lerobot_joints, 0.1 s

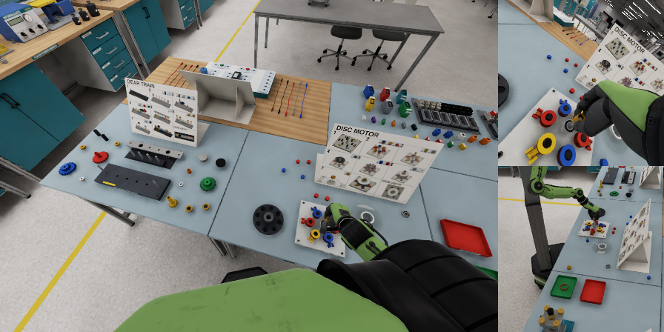R joints -36 38 112 -47 57, 299 -362 102, 0 0 -100, 90 -44 0, 9, tips 14 35 124, 24 59 125, 6 59 124, -10 43 56. Torso joints 897. Base. Head -10 56. Camera 120 -13 839, 55 -10 -83, -18 -98 0
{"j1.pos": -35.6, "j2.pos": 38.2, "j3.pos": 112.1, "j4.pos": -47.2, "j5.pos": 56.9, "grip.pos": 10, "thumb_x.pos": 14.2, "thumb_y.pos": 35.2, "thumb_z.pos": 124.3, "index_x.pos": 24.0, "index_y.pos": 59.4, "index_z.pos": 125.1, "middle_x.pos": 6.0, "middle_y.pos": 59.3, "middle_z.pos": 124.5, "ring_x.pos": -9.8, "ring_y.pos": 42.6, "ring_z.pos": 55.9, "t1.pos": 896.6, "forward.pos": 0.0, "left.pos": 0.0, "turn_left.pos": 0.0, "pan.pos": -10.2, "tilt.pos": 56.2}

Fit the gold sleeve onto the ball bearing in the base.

{"j1.pos": -35.6, "j2.pos": 38.5, "j3.pos": 112.3, "j4.pos": -47.3, "j5.pos": 57.2, "grip.pos": 0, "thumb_x.pos": 15.9, "thumb_y.pos": 47.1, "thumb_z.pos": 120.8, "index_x.pos": 22.8, "index_y.pos": 53.1, "index_z.pos": 123.1, "middle_x.pos": 5.7, "middle_y.pos": 53.7, "middle_z.pos": 121.8, "ring_x.pos": -9.8, "ring_y.pos": 42.2, "ring_z.pos": 55.9, "t1.pos": 886.8, "forward.pos": 0.0, "left.pos": 0.0, "turn_left.pos": 0.0, "pan.pos": -10.2, "tilt.pos": 56.2}
